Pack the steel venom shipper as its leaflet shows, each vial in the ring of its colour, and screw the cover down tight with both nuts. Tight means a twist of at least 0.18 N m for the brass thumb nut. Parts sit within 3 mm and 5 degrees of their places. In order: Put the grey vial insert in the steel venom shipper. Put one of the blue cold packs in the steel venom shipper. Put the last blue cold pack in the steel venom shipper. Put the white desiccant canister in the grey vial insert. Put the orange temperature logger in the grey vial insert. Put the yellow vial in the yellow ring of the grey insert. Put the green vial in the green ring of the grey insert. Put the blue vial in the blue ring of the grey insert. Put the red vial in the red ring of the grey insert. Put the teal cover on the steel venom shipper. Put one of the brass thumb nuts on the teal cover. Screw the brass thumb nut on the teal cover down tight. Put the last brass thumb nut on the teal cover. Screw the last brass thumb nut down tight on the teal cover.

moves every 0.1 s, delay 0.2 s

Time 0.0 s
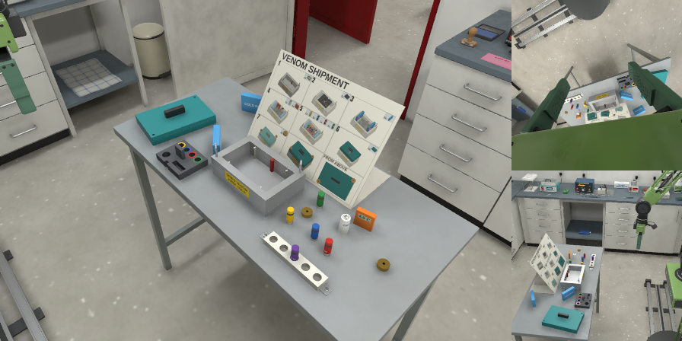C543 R396595402500600500443500582104e335442361

hold
B500503498
B500510493
B500520486
B500531479
B499541472
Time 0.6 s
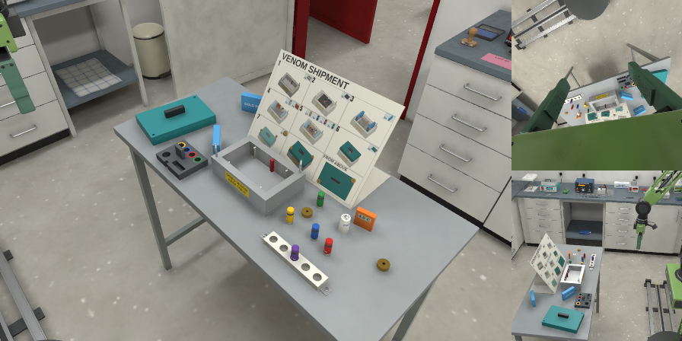C543 R395595403500600500444500583104e334442362

B498549466
B497555462
B495560459
B492563456
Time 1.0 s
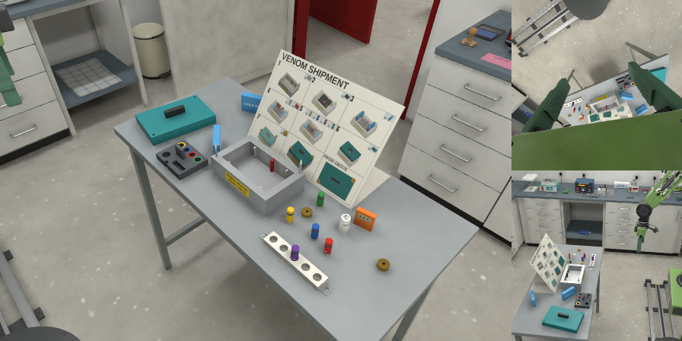C543 R387595409500600500452500588104e325442373

B490565454
B488565455
B486563456
B485558459
